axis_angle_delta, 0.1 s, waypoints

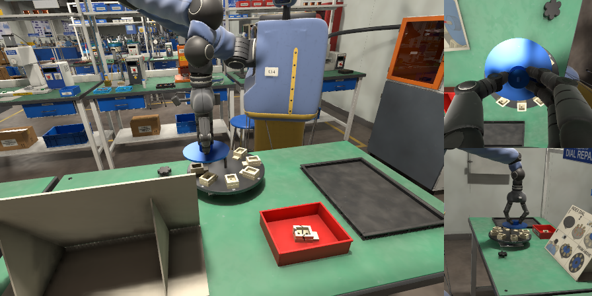R 744 -207 159, 0 0 -100, -94 -34 0, 30, tips 0 -28 176, 15 24 177, -15 24 177. Camera 1352 16 473, -86 -24 -46, -25 97 -4

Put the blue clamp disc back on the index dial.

position: -3.3 5.2 -0.9; rotation: 0.04 0.04 1.00 5.1; gripper: 1.6; thumb: 0.0 2.5 -0.9; index: 0.0 -2.0 -0.7; middle: 0.0 -2.0 -0.7
